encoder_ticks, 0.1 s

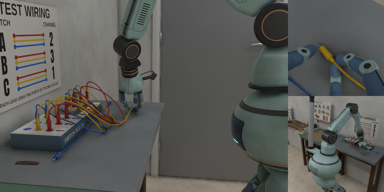R joints 12 37 114 -53 27 -51, 410 -193 21, -2 -40 -92, 2 92 -40, 23, tips 0 -43 147, 7 4 146, -6 3 146. Torso joints 278. Base. Camera 224 885 308, 13 -97 -22, -99 -14 0
2183,2474,3348,1441,2357,1470,23,0,-43,147,7,4,146,-6,3,146,278,0,0,2048

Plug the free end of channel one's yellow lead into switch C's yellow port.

2102,2517,3348,1228,2504,1744,23,0,-43,146,7,4,146,-6,4,146,278,0,0,2048
